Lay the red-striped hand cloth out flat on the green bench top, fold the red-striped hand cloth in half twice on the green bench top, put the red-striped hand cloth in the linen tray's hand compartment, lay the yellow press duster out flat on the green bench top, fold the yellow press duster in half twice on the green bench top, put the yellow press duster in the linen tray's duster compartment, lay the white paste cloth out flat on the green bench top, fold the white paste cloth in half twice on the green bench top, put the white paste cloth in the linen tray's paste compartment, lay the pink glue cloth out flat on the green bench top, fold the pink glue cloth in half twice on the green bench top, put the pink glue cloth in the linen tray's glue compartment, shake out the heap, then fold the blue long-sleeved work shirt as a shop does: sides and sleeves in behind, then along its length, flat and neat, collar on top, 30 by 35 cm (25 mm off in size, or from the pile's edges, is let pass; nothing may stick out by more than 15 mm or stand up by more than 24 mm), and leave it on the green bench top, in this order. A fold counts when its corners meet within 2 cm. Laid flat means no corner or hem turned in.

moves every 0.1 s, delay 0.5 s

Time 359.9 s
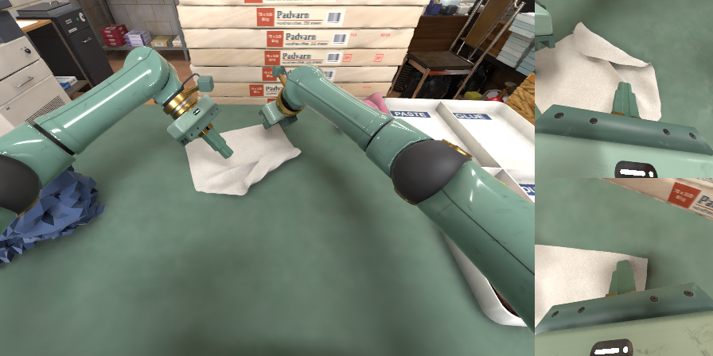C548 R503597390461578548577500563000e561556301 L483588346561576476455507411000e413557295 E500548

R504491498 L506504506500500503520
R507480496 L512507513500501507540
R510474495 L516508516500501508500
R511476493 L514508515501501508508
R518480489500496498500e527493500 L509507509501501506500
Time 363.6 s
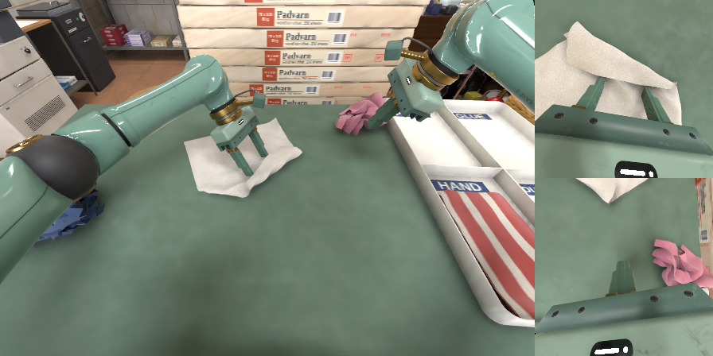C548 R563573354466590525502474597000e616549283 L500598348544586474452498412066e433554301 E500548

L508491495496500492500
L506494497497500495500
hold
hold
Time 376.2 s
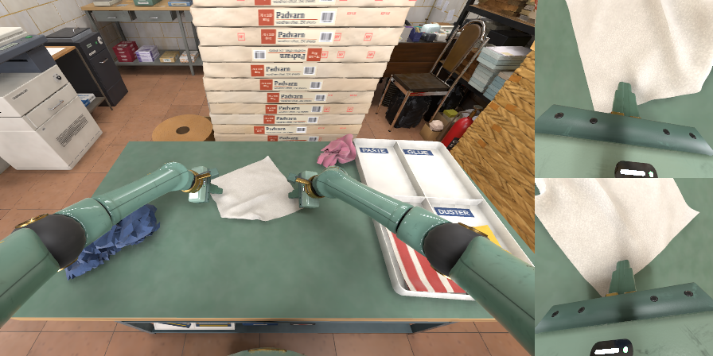C548 R525657367457581540501456590000e585590288 L462657374543582537498542409000e415584288 E500548

R503502478496499500500 L503500476496501500500
R503502478496500500500 L503500476496501500500
R502502477496500499500 L503500476497500500500
R502502477496500499500 L502501476497500500500
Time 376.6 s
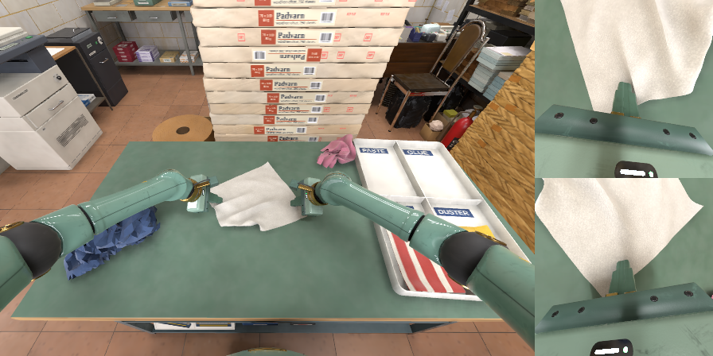C548 R526658357457583536501461592000e593591283 L464657363543584533498537407000e406584283 E500548

R502501478496500500500 L503501475497500500500
R503502479496500500500 L502501475496500500500
R504502479497500500500 L502501476496501500500
R504502478497499500500 L502501476496501500500
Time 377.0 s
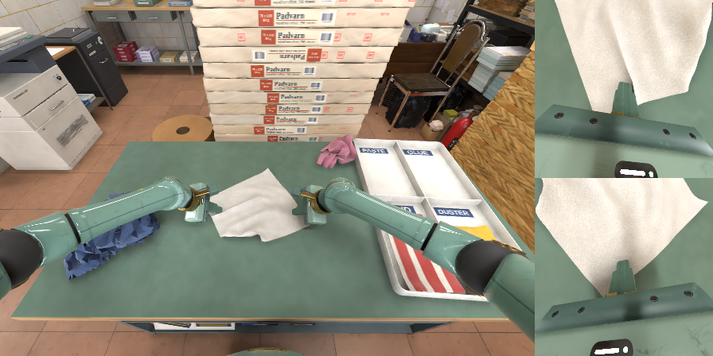C548 R527657350457584533501465594000e597592280 L465657354543586528498532405000e402583281 E500548

R504502478496499500500 L503501475497500500500
R503502478 L503501476
R502502478 L502501478
R501502479 L501501479
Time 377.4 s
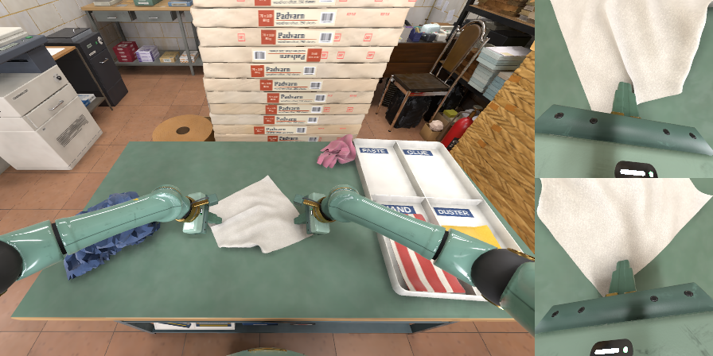C548 R528658341457586529502469595000e601592277 L465658343543587525498529404000e398583277 E500548

R502502480 L501501479
R501502480 L502501479
R501502479 L502501479
R501502479 L501501480
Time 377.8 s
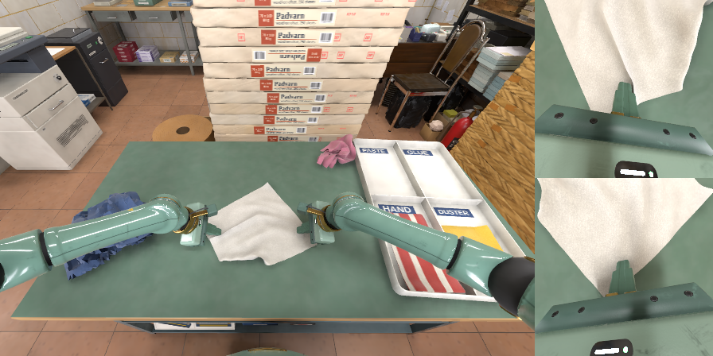C548 R530658333457587525501473596000e605592273 L467658333543588522498525403000e394583273 E500548

R501502480 L501501480
R502502480 L501501479
R503502480 L502502479
R502502480 L502501479
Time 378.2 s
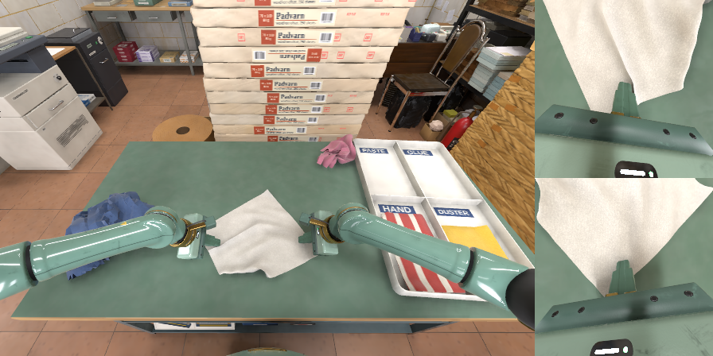C548 R530658324457587525501473596000e610592268 L467658323543588522498525403000e390583267 E500548

R502502480 L501501479
R501502479 L501501479
R501502479 L501500478
R501502480 L501500478
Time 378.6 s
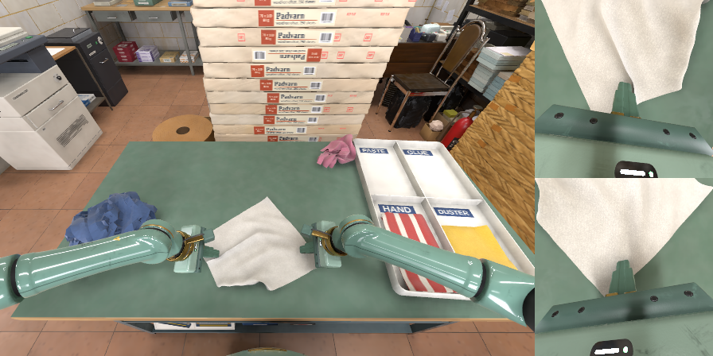C548 R530658317457587525501473596000e612592265 L468658316543588522498525403000e388583264 E500548

R501502480 L501501479
R501502480 L501500479
R501502481 L501500480
R501502484 L501501484
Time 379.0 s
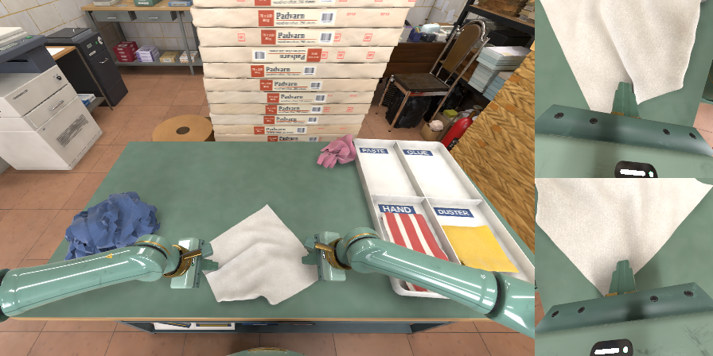C548 R531658308457587525501473596000e616593259 L468658306543588522498525403000e385584258 E500548

R501502487 L501501488
R501502489 L500501490
R501501489 L499501490
R501501488 L499501489
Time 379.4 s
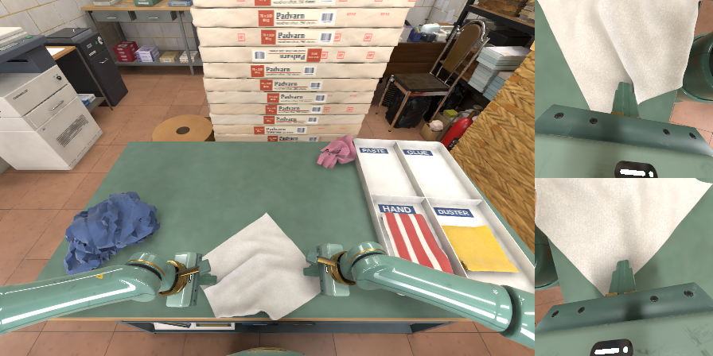C548 R531658301457587525501473596000e617593256 L469658298543588522498525403000e384584254 E500548

R501501489 L500500490
R501501493
hold
L500500500
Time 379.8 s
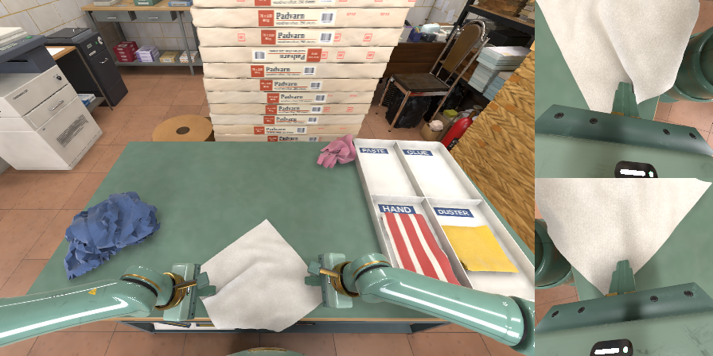C548 R532658295457587525501473596000e619593252 L469658292543588522498525403000e383584250 E500548

hold
hold
hold
hold
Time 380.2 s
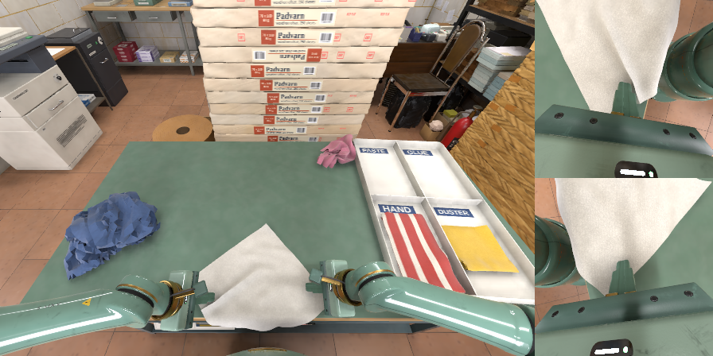C548 R532658292457587525501473596000e620593250 L469658288543588522498525403000e382584249 E500548

R500501496 L501500496
R500501494 L501500492
R500501493 L500500490
R500501493 L500500490
R500502493 L500500490
R500502493e501500500 L500500490
R500502495 L500500493
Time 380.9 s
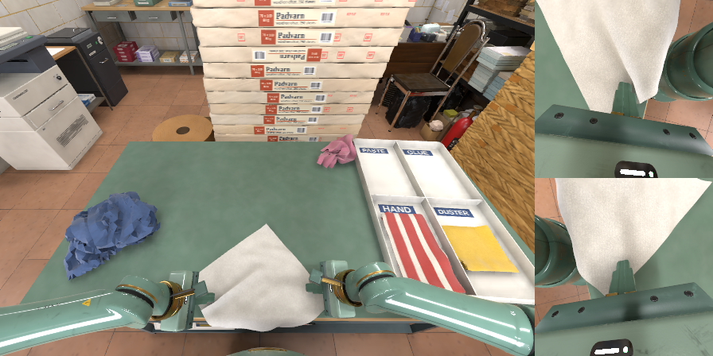C548 R532658291457587525501473596000e620593250 L469658287543588521498525403000e382584248 E500548

hold
hold
hold
hold
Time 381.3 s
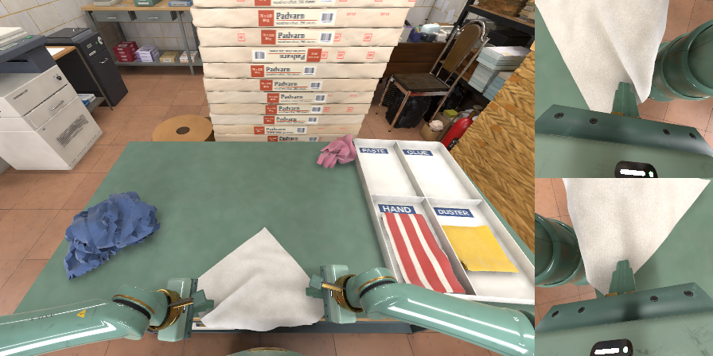C548 R531658289457587525501473596000e620593249 L469658283543588522498525403000e381584246 E500548

hold
L500501501
hold
hold
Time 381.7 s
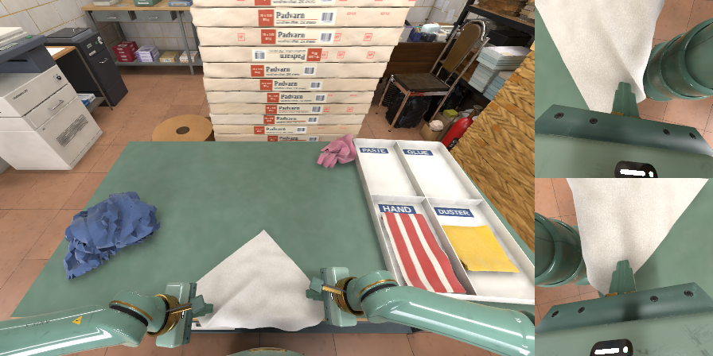C548 R531657288457587525501473596000e620592249 L469657282543588521498525403000e381584246 E500548

hold
hold
hold
hold
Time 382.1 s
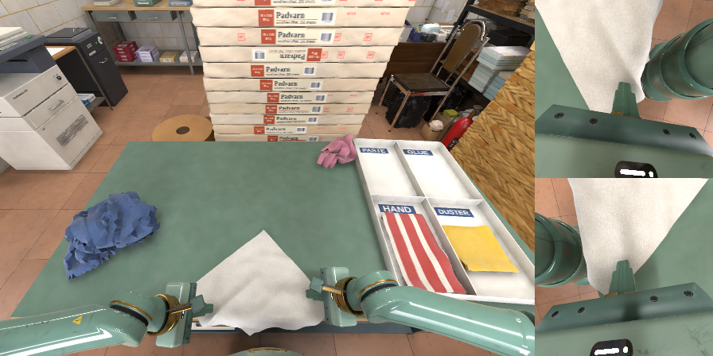C548 R531657288457587525501473596000e620592249 L469657282543588521498525403000e381584246 E500548

hold
hold
hold
R499496502
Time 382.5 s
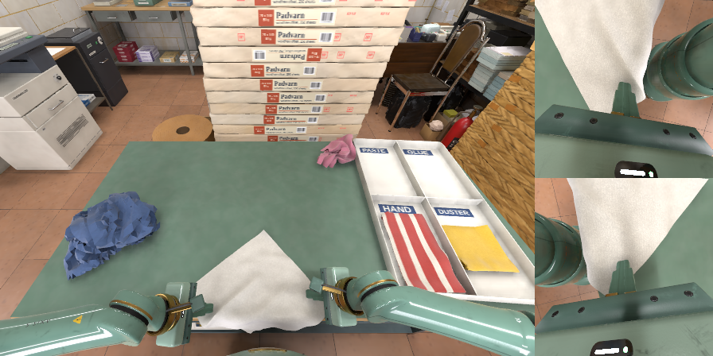C548 R531657288457587525501473596000e620592249 L469657282543588521498525403000e381584246 E500548

R497490505
R495485508
R494485509
R487489516
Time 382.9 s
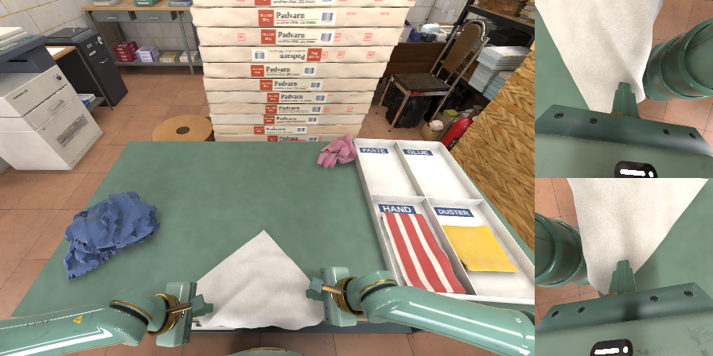C548 R531657288457587525501473596000e620592249 L469657282543588521498525403000e381584246 E500548

R480494523
R475496527
R474496527
R475497527
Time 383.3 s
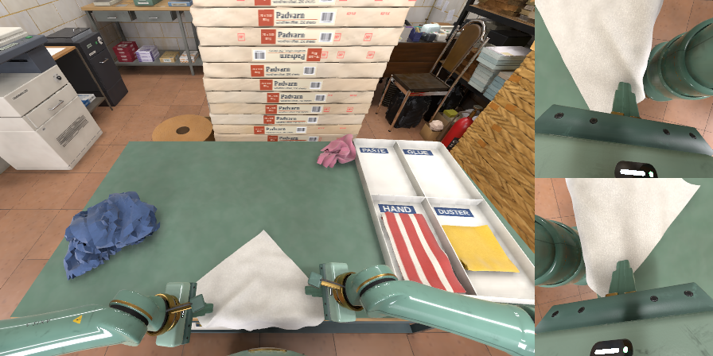C548 R530654290457587525501473596000e620592251 L469657282543588521498525403000e381584246 E500548

R477498528
R476498528
R475498527
R477502526
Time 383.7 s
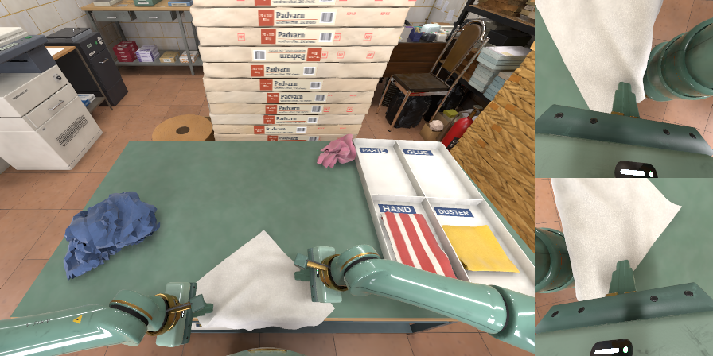C548 R521650300457587524501473596000e610596261 L469657282543588521498525403000e381584246 E500548

R479506525
R480508526
R483508525
R490508516
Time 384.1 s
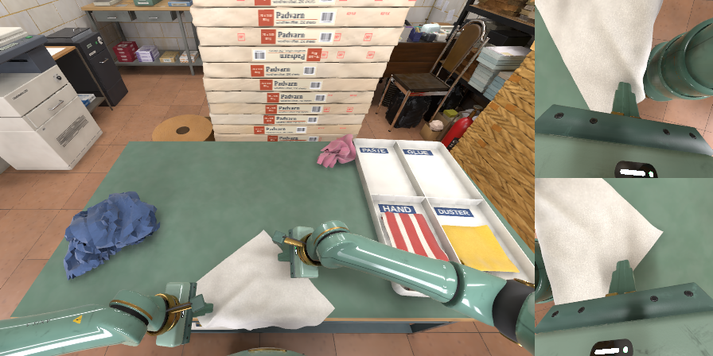C548 R511650312457587524501474596000e599598271 L469657282543588521498525403000e381584246 E500548

R497510506
R500511501
R500510501
R499506501
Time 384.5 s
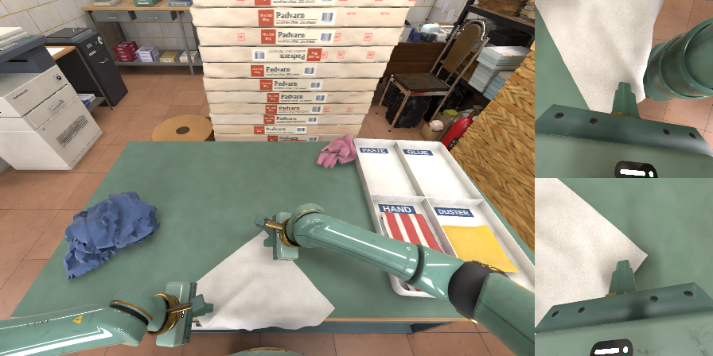C548 R502652323457587524501474596000e588599277 L469657282543588521498525403000e381584246 E500548

hold
hold
hold
R501501503 L500501504
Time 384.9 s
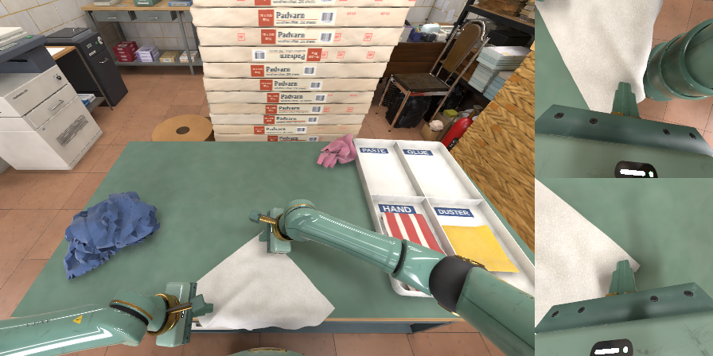C548 R500656326457587524501473596000e585599277 L469657282543588521498525403000e381584246 E500548

R502501508 L500501509
R502502511 L499501513
R502502511 L500501514
R504502511 L501501514
R506502511 L501501515
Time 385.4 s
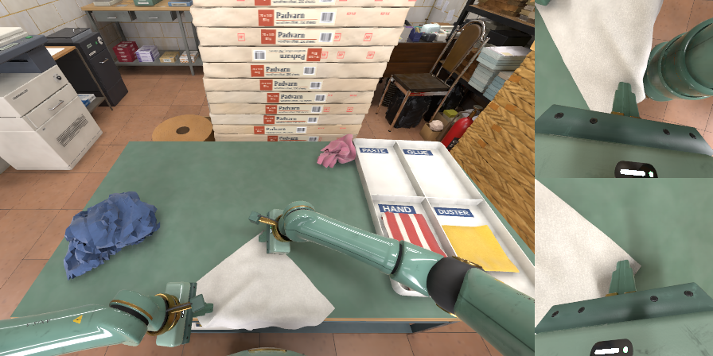C548 R500657326457587525501473596000e585600277 L469657282543588521498525403000e381584246 E500548

R507502511 L501501516
R507502511 L501501516
R507502512 L501501516
R507502512 L501500516
